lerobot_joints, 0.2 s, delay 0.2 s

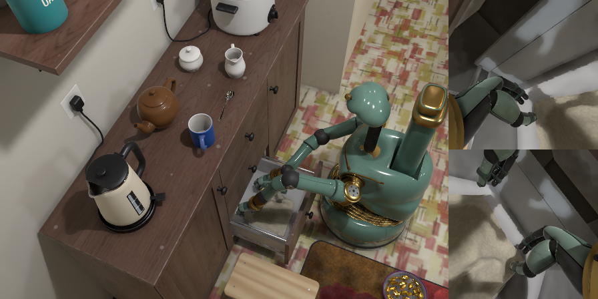R joints 66 -20 82 46 33 57 -107, 450 134 142, 5 1 -100, 97 24 5, 28, tips 13 19 104, 18 59 105, 3 59 105. L joints 117 16 -4 92 41 10 -33, 463 288 173, -8 -8 -99, -89 -44 10, 28, tips 13 -19 104, 18 -60 105, 3 -60 106. Torso joints 26. Camera 16 1059 2068, 30 -46 -84, -90 -42 -10
{"right_j1.pos": 65.7, "right_j2.pos": -19.8, "right_j3.pos": 82.5, "right_j4.pos": 46.1, "right_j5.pos": 32.7, "right_j6.pos": 56.8, "right_j7.pos": -107.4, "right_grip.pos": 34, "right_thumb_x.pos": 12.7, "right_thumb_y.pos": 18.8, "right_thumb_z.pos": 104.0, "right_index_x.pos": 17.9, "right_index_y.pos": 59.2, "right_index_z.pos": 105.0, "right_middle_x.pos": 3.1, "right_middle_y.pos": 58.8, "right_middle_z.pos": 105.1, "left_j1.pos": 117.0, "left_j2.pos": 15.7, "left_j3.pos": -4.4, "left_j4.pos": 91.8, "left_j5.pos": 41.2, "left_j6.pos": 9.6, "left_j7.pos": -32.7, "left_grip.pos": 35, "left_thumb_x.pos": 12.6, "left_thumb_y.pos": -18.7, "left_thumb_z.pos": 104.4, "left_index_x.pos": 17.9, "left_index_y.pos": -59.6, "left_index_z.pos": 105.5, "left_middle_x.pos": 3.2, "left_middle_y.pos": -59.7, "left_middle_z.pos": 105.7, "t1.pos": 25.9}

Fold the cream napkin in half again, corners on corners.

{"right_j1.pos": 68.1, "right_j2.pos": -16.3, "right_j3.pos": 86.3, "right_j4.pos": 57.5, "right_j5.pos": 31.8, "right_j6.pos": 65.2, "right_j7.pos": -106.2, "right_grip.pos": 35, "right_thumb_x.pos": 12.8, "right_thumb_y.pos": 19.0, "right_thumb_z.pos": 104.5, "right_index_x.pos": 18.0, "right_index_y.pos": 59.5, "right_index_z.pos": 105.2, "right_middle_x.pos": 3.1, "right_middle_y.pos": 59.7, "right_middle_z.pos": 105.1, "left_j1.pos": 117.1, "left_j2.pos": 15.7, "left_j3.pos": -4.4, "left_j4.pos": 91.8, "left_j5.pos": 41.2, "left_j6.pos": 9.6, "left_j7.pos": -32.7, "left_grip.pos": 35, "left_thumb_x.pos": 12.6, "left_thumb_y.pos": -18.8, "left_thumb_z.pos": 104.4, "left_index_x.pos": 17.9, "left_index_y.pos": -59.7, "left_index_z.pos": 105.4, "left_middle_x.pos": 3.2, "left_middle_y.pos": -59.8, "left_middle_z.pos": 105.7, "t1.pos": 25.4}
